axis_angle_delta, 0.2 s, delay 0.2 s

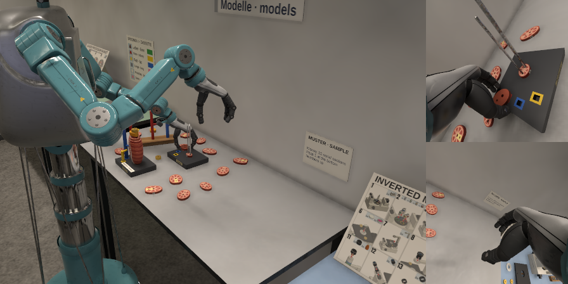R 500 -328 360, 1 0 -100, 100 0 1, 65, tips 15 7 125, 21 87 126, 4 87 125. L 503 184 39, 3 0 -100, -99 17 -3, 47, tips 15 -15 124, 21 -78 125, 4 -78 125. Base. Camera 216 -1343 750, 24 88 -41, 96 -26 0

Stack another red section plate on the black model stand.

right position: 0.1 0.0 0.0; gripper: 6.6; thumb: 0.0 0.1 0.0; index: 0.0 0.0 0.0; middle: 0.0 0.0 0.0
left position: -0.1 0.1 -0.3; rotation: 0.25 -0.97 -0.04 0.1; gripper: 2.5; thumb: 0.0 -0.5 0.0; index: 0.0 0.9 0.0; middle: 0.0 0.9 0.0
base: 0.0 0.0 0.0
